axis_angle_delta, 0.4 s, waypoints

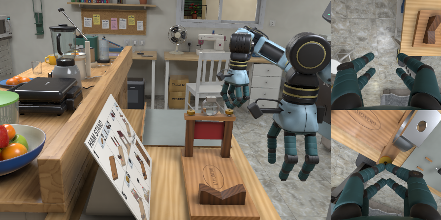R 390 -75 234, 0 0 -100, 55 -84 0, 0, tips 18 -8 129, 19 7 128, -19 7 128, -19 -6 128. L 401 468 281, 0 0 -100, 2 -100 0, 46, tips 19 31 131, 19 -31 131, -19 -31 131, -19 31 131. Base. Camera 646 1018 573, -1 -95 -32, -100 0 3

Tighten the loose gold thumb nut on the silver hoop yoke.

right position: 0.5 -0.5 -0.9; rotation: 0.00 0.01 1.00 22.3; thumb: 0.0 0.1 0.0; index: 0.0 -0.1 0.0; middle: 0.0 -0.1 0.0; ring: 0.0 0.0 0.1
left position: 0.0 0.0 0.0; rotation: 0.08 -0.96 0.26 0.2; gripper: 4.6; thumb: 0.0 0.0 0.0; index: 0.0 0.0 0.0; middle: 0.0 0.0 0.0; ring: 0.0 -0.1 0.0
base: 0.0 0.0 0.0
